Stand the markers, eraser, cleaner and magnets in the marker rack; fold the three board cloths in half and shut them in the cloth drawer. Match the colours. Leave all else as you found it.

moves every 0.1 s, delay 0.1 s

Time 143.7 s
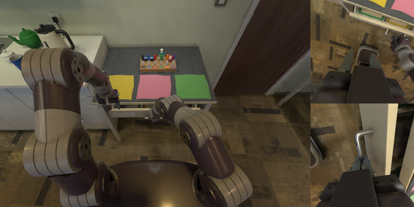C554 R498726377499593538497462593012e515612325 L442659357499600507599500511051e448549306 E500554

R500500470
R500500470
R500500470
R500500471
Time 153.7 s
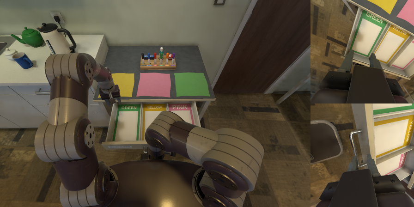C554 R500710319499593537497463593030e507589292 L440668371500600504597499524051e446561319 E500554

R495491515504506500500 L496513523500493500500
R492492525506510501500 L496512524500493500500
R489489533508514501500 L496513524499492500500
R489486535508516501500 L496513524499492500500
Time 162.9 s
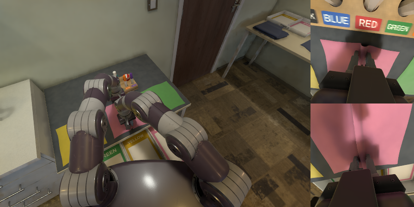C554 R457703354500600500589500546019e493598318 L438703394500600501589500546019e444603339 E500554

R502502499500500500493 L501502498500500500494
hold
R501503498500500500495 L501502498500500500494
hold
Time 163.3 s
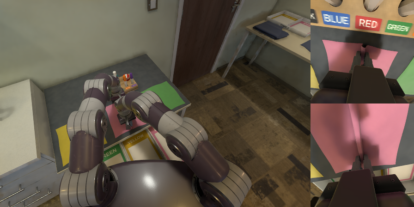C554 R457703354500600500589500546010e493598318 L438703394500600501589500546011e444603339 E500554

R501502498500500500495 L501503498499500500495
R501502498500500500495 L501502498499500500495
R501503499500500500495 L501502498500500500495
hold
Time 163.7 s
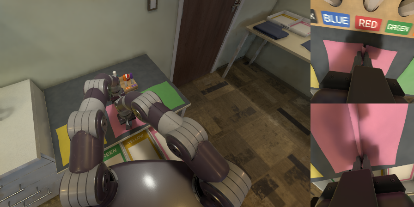C554 R457703354500600500589500546010e493598318 L438703394500600500589500546010e444603339 E500554

hold
R501502498
hold
L501503498
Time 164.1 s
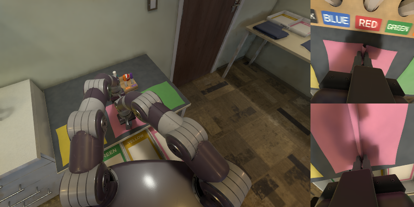C554 R457703354500600500589500546009e493598318 L438703394500600501589500546010e444603339 E500554

hold
hold
R502499499499501500500 L501500498
R502496498 L501497498
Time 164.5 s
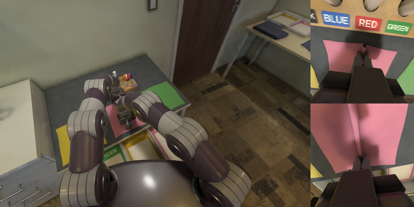C554 R457703354500600500589500546009e493598318 L438703394500600501589500546010e444603339 E500554

R501490498 L501491498
R501486498 L501484499
R501481498 L501479499
R502480499 L501479499
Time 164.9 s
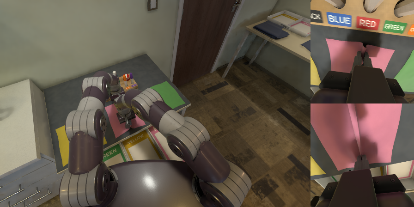C554 R458699353500600499589500545003e494595317 L438699393500600500589500546010e444600338 E500554

R502480499 L501479499
R502480499 L501479499
R501479499 L501479499
R502480498 L502479498
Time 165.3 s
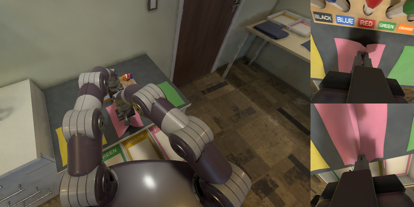C554 R458691353500600500589500545003e495588316 L438691393500600500589500546010e444593337 E500554

R503479497 L502478497
R504478496 L502478495
R504478494500499500500 L502478494
R504478493 L503478493499499500500
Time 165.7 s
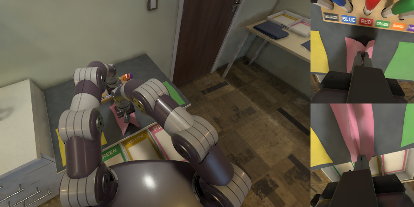C554 R459682352500600500589500545003e496581314 L439682392500600501589500546010e445586335 E500554

R505479493500499500500 L504479491
R506481492 L505481490500499500500
R508485488500499500500 L507485487500499500500
R510488483500498500500 L508488484499498500500
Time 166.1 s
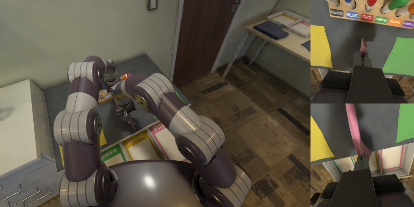C554 R461673349499600500589501547003e499573311 L440674388500600501588500547010e446578331 E500554

R512491480499498500500 L510491480499498500500
R513493479499498500500 L512493479500498500500
R514494480500498500500 L512494480500498500500
R513494483500498499500 L510494481500498500500
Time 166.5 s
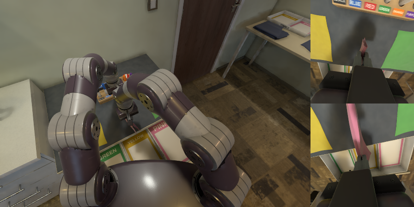C554 R466670341499600500587501549003e502565307 L444670381500600500587500549010e448570327 E500554

R510495487 L507495485
R507496491499499500500 L505497491499499500500
L503498495
hold
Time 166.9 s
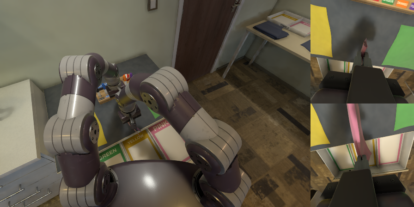C554 R469668337499600500586501551003e504561304 L447669376500600500586500551010e449566324 E500554

hold
hold
hold
hold
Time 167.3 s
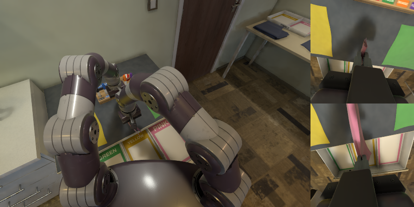C554 R469668337499600499586501551003e504561303 L447669375500600500586500551010e450565323 E500554

hold
hold
hold
hold
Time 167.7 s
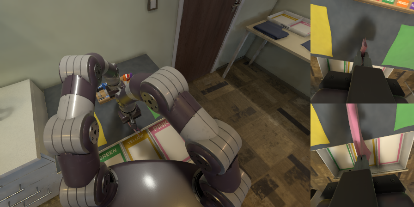C554 R469668337499600499586501551003e504561303 L447669375500600500586500551010e450565323 E500554

hold
hold
hold
hold
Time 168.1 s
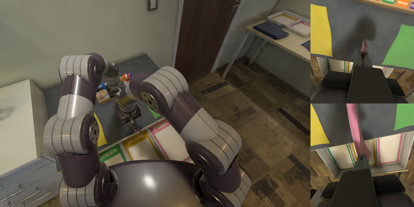C554 R469668337499600499586501551003e504561303 L447669375500600500586500551010e450565323 E500554

hold
hold
hold
B500499500
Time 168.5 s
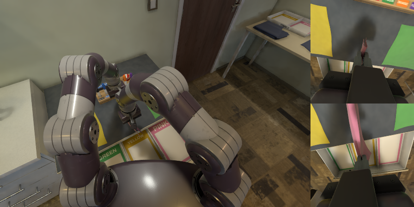C554 R469668337499600499586501551003e504561303 L447669375500600500586500551010e450565323 E500554

B498492500
B495480500
B493467500
R506498497 L506497498 B490457501
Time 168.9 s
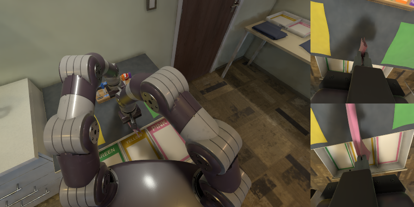C554 R471669336500600499586501551003e505561303 L448669375501600499586500551010e450565323 E500554

B488448501
B486441501
B486438501
B486439501
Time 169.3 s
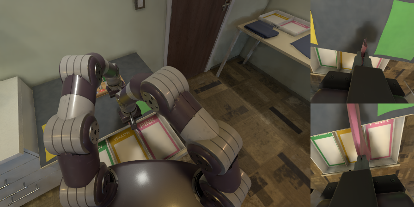C554 R470668337499600499586501551003e502561304 L447669375500600500586500551010e447565324 E500554

B487442501
B488449501
B490458501
B493469501
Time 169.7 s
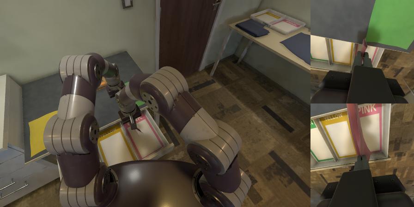C554 R469668337499600499586501551003e501561304 L446669376500600500586500551010e446566324 E500554

B496482501
hold
hold
hold
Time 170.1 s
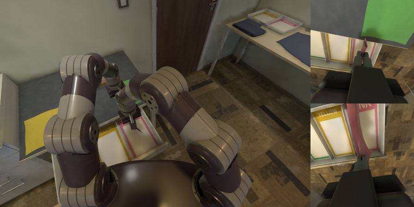C554 R468668337499600499586501551003e503561304 L446669376500600500586500551010e448566324 E500554

hold
hold
hold
hold
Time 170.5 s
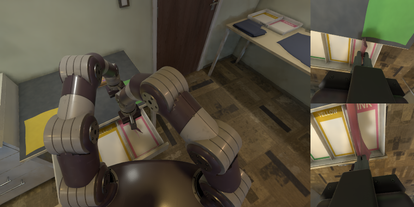C554 R469668337499600499586501551003e504561303 L447669375500600500586500551010e449565323 E500554

hold
hold
hold
hold
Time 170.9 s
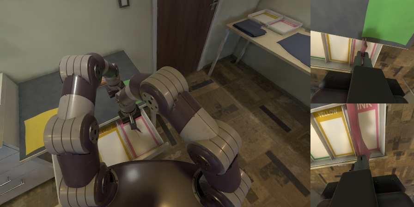C554 R469668337499600499586501551003e505561303 L447669375500600500586500551010e450566323 E500554

hold
hold
hold
hold
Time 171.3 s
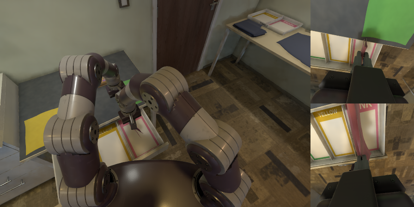C554 R469668337499600499586501551003e504561303 L447669375500600500586500551010e450565323 E500554

hold
hold
hold
hold
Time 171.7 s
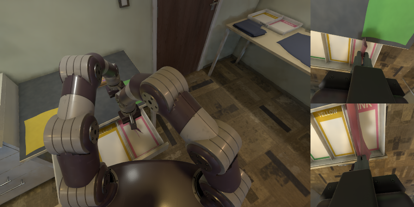C554 R469668337499600499586501551003e504561303 L447669375500600500586500551010e450565323 E500554

hold
hold
hold
hold
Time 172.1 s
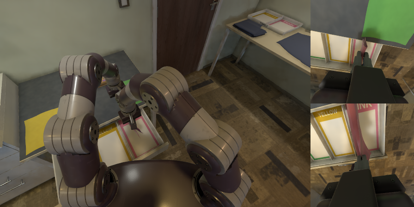C554 R469668337499600499586501551003e504561303 L447669375500600500586500551010e450565323 E500554

R505500498 L505500498
R511502497501501500500 L510501496501501500500
R520504494 L519503494
R527506492 L526506493
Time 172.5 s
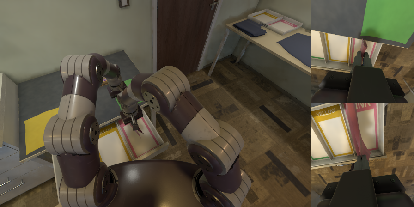C554 R472669336499600500586501550003e505560303 L450670375500600500586500550010e451565323 E500554

R530507490 L531507492
R530508491 L532508491
R527511493500499499500 L528512493
R521515496 L521517496
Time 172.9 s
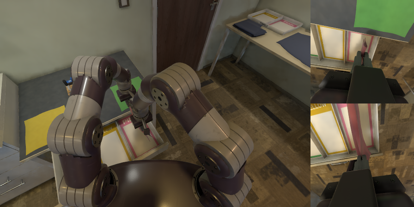C554 R484673333499600500586501550003e510558303 L462673372500600500586500550010e457566323 E500554

R513521500 L513522499
R508526502 L508525502
R505527503 L505527503
R505527502 L504527503
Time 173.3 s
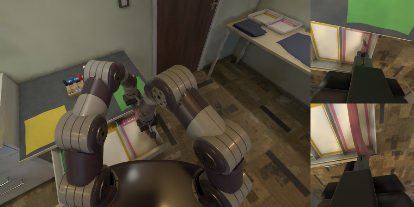C554 R489683333500600500586500551003e510563307 L467683372500600500586500550010e461572326 E500554

R505527502 L504526502
R505526502 L504524502
R504523502 L504522502
R503520501 L503520502
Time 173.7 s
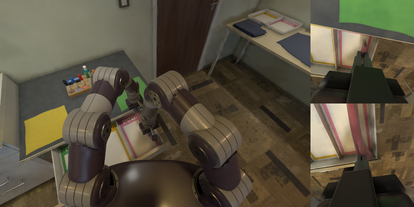C554 R491695335500600500586500551003e508572313 L469695373500600500586500550010e462581330 E500554

R503519500 L503519502
R503518501 L503518501
R504518501 L503518500
R503516501 L502516500
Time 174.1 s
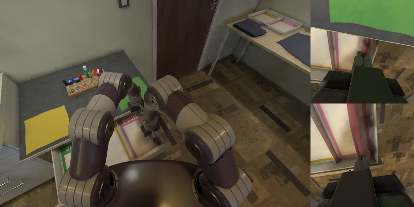C554 R492703335500600500586500551003e506579316 L470704374500600500586500550010e464589333 E500554

R503512500 L502512500
R502507499 L502507500
R501503499
hold
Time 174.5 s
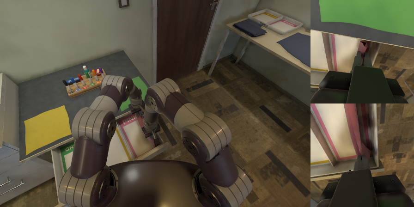C554 R493708336500600500586500551003e506584318 L471709375500600500586500550010e464594334 E500554

hold
hold
L500499499
hold
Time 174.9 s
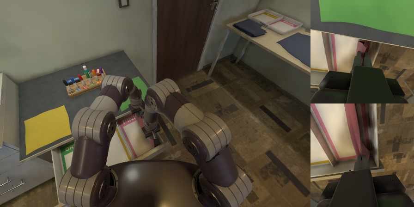C554 R493708336500600500586500551003e506584318 L471708375500600500586500550010e464594334 E500554

hold
hold
hold
hold
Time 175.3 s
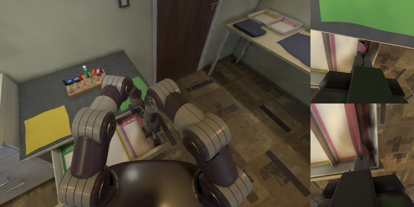C554 R493708336500600500586500551003e506584318 L471708375500600500586500550010e464594334 E500554

R501497499500500499500 L501497500501499500500
R502494499501500498500 L501494500501499499500
R502491499502500497500 L502490500502500497500
R503489500503500495500 L504488501504500495500
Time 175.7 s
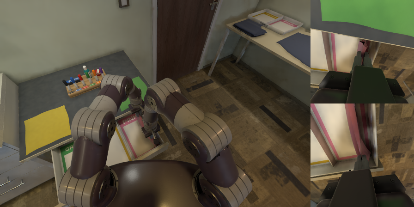C554 R493707336502600501586498551003e506583317 L471707375501600501586498551010e464593334 E500554

R505491501504500493500 L505490502505500493500
R507493502504500492500 L506493502506500493500
R509497503505500491500 L508497503506500492500
R510500503505500491500 L509500504506500492500
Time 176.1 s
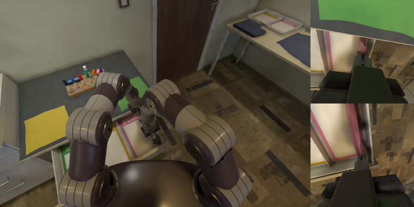C554 R496703337512599507585487550003e505581314 L473704376511599509585486550010e462589332 E500554

R507503502505500492500 L507503503506500492500
R505506501504500493500 L504505502506500493500
R502507500504500494500 L501506500505500495500
R498507498503500495500 L499506498504500496500
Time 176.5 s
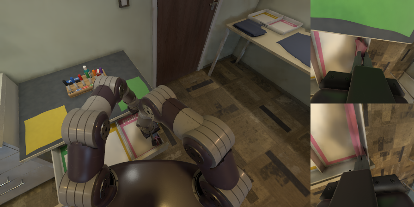C554 R498705338523597513583474549003e503585311 L476706377521596517583473549010e460591330 E500554

R495506495502500496500 L495506495503499497500
R492505494502500497500 L492505494502499497500
R489504493502500498500 L490503492502500498500
R487503491501500498500 L488502491
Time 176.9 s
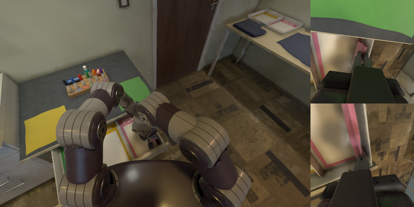C554 R496708337528595516581467548003e499589309 L473708375526594521581467548010e457594327 E500554

R486503491501500499500 L487503491501500499500
R488504491501500499500 L487504491501500498500
R488505492501500499500 L488504491501500498500
R489506492501500498500 L488506491501500499500
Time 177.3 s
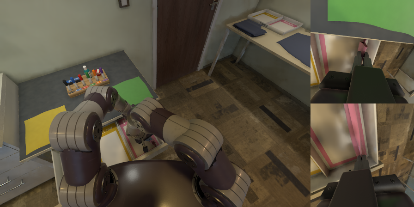C554 R490710333530594518581465547003e494592306 L467710372528593523580464548010e452596324 E500554

R489508493501500498500 L489508492501500499500
R489508492 L489509492501500499500
R489508492501500499500 L489509492501499499500
R489509492501500499500 L489508492502499499500
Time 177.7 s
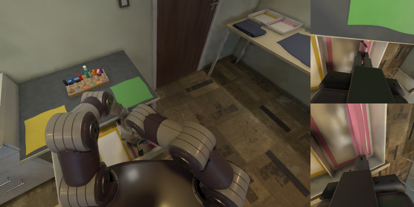C554 R485714330533592519580462547003e490597303 L462714369530592524580462547010e448599321 E500554

R489510493501500499500 L489509492502500499500
R489510494501500499500 L489509492501500498500
R491510494501500498500 L490510492501500498500
R491510495 L491510494502500499500
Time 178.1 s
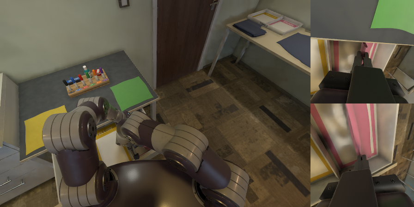C554 R480718328535591520579459546003e486602300 L457718366532591526578459547010e444604318 E500554

R492511495501500499500 L492510494502500499500
R492511495502499499500 L492511494
R493511494502499498500 L492511495501499498500
R493511494 L493511495501499498500
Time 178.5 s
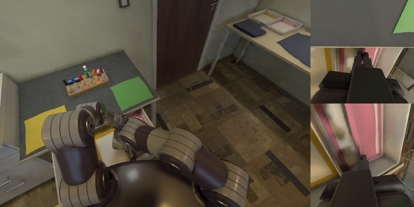C554 R476723326538590522577456546003e483609298 L454723364534590528578457546010e441609316 E500554

R494510495501500499500 L494510496502500499500
R495509495 L495509496
R496508496501500499500 L496508497501500499500
R497507497 L497507497
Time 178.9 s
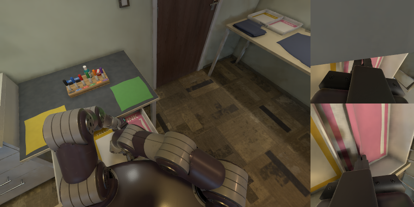C554 R474728324540589523576454545003e481615295 L451728362536589529577454545010e439614314 E500554

R498505498 L497505498
R498503498 L498503498
hold
hold
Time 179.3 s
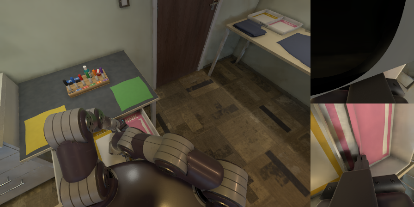C554 R472730323540588524576453545003e481619294 L450730361537588530576453545010e437617314 E500554

hold
R501499499500500500504 L501499499501500500500
R501499499500500500508 L501499499501500500514
hold
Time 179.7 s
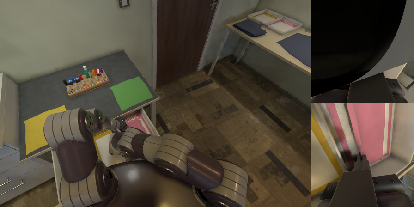C554 R472730323540588523576453545011e481619294 L450730361537588530576453545011e437617314 E500554

R501499499500500500508 L501498499500500500496
R501498499
R500498499 L500498499
hold
